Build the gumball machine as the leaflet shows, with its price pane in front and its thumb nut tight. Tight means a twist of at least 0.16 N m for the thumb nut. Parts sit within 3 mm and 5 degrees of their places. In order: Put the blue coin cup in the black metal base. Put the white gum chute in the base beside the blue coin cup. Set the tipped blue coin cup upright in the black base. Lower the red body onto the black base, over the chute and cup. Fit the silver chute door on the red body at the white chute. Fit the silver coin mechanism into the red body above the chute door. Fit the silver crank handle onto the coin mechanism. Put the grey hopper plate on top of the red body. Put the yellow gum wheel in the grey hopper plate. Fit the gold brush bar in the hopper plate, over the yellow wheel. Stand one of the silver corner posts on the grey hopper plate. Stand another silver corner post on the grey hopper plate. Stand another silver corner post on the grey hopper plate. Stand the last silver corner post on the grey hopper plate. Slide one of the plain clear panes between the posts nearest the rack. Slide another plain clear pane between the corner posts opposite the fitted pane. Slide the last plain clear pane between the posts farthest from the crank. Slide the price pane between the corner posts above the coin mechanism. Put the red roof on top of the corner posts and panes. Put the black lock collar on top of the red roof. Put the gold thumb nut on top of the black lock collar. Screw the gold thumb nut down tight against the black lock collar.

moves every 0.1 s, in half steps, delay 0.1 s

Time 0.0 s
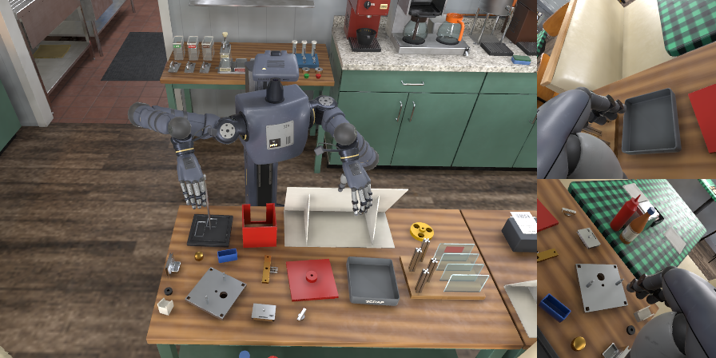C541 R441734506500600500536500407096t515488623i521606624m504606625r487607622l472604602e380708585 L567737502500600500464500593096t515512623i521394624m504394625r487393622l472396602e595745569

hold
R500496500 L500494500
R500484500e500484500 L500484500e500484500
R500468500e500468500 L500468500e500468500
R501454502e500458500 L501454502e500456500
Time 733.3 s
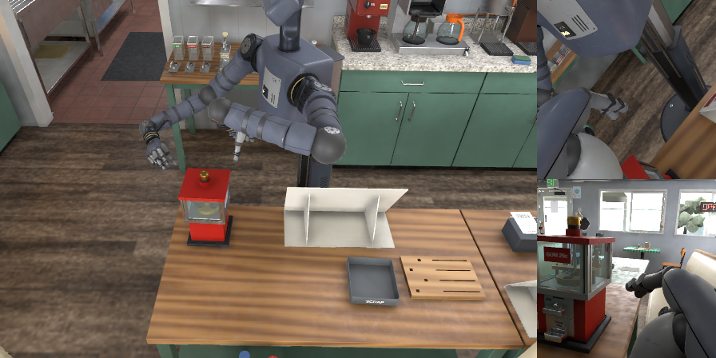C541 R400764581563562453489447416096t515488623i523606624m506607626r490540566l479539560e433732665 L479699521500600500466500406096t515512623i524394624m506394626r490460566l479461559e538657468

hold
hold
hold
hold
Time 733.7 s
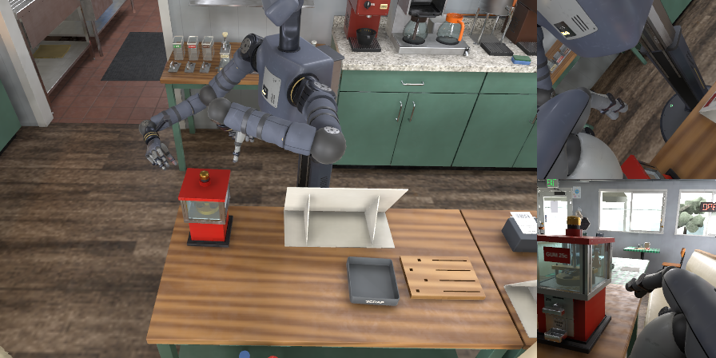C541 R400764581563562453489447416096t515488623i523606624m506607626r490540566l479539560e433732665 L479699521500600500466500406096t515512623i524394624m506394626r490460566l479461559e538657468

hold
hold
hold
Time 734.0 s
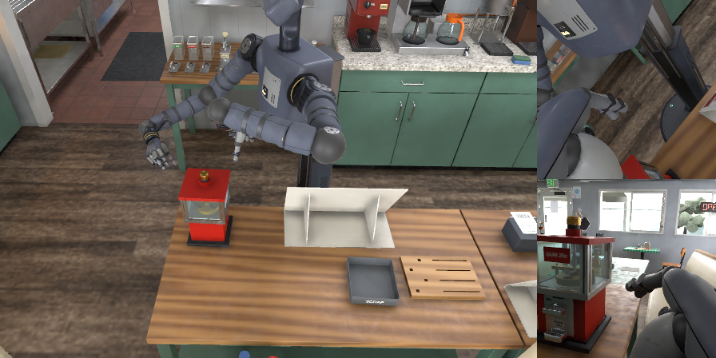C541 R400764580563562453489447416096t515488623i523606624m506607626r490540566l479539560e433732665 L479699521500600500466500406096t515512623i524394624m506394626r490460566l479461559e538657468

hold
hold
hold
hold
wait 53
done
